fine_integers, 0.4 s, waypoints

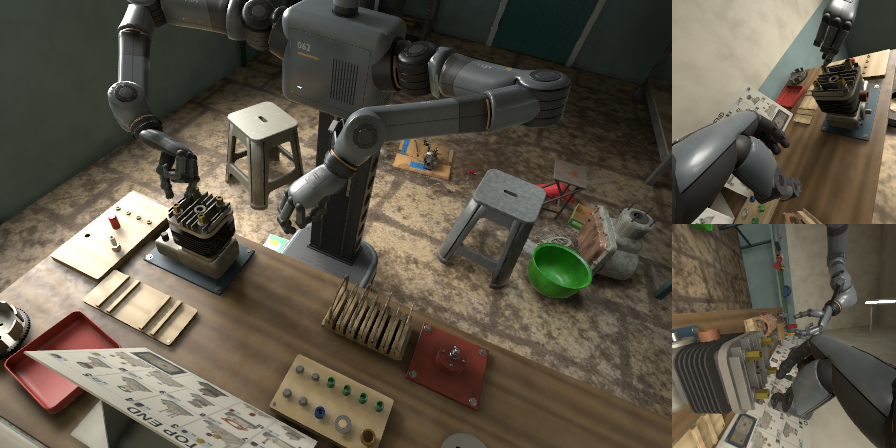R 554 -141 222, 61 36 -70, -31 93 21, 10, tips 17 28 124, 25 65 125, 6 44 75, -13 40 67. L 505 144 243, 0 0 -100, -83 56 0, 47, tips 17 -15 124, 26 -78 125, 6 -78 125, -13 -40 66. Base. Camera 1014 399 832, -65 -24 -72, -43 90 9
55415,-14093,22209,-2809,23698,4058,969,1651,2790,12367,2510,6455,12486,560,4363,7468,-1310,4016,6666,50536,14414,24306,14641,-27770,-5,4722,1651,-1473,12362,2641,-7845,12488,560,-7844,12480,-1310,-4012,6620,0,0,0

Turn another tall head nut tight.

51211,-14375,22078,-8271,22920,6129,996,1645,2799,12364,2537,6446,12488,560,4368,7419,-1312,4003,6648,50555,14362,24314,14641,-27770,-16,4742,1642,-1487,12364,2629,-7920,12501,560,-7870,12478,-1336,-4001,6552,2,0,-1
